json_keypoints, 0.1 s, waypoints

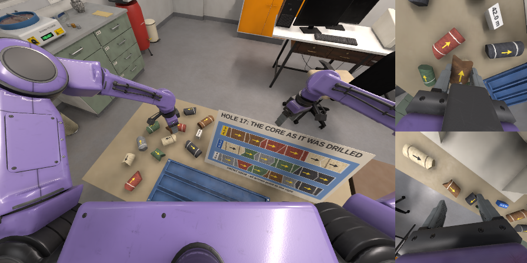R 483 -411 193, 0 0 -100, -40 92 0, 72. L 499 132 105, 1 -1 -100, -88 -47 -1, 46. Base. Head 0 59. Camera 118 0 694, 52 0 -86, 0 -100 0
{"right": {"points": [483.0, -411.1, 313.3, 500.7, -453.2, 193.1, 464.4, -368.7, 193.4]}, "left": {"points": [497.1, 132.2, 225.3, 469.8, 116.0, 105.0, 527.8, 147.2, 105.7]}, "base": [0.0, 0.0, 0.000], "head": [0.002, 1.029]}

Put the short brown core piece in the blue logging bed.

{"right": {"points": [496.5, -426.8, 256.7, 526.0, -463.0, 137.0, 468.3, -391.3, 136.5]}, "left": {"points": [403.8, 82.2, 224.2, 377.4, 78.3, 104.1, 430.8, 86.4, 104.3]}, "base": [0.2, 0.0, -0.001], "head": [0.007, 1.022]}
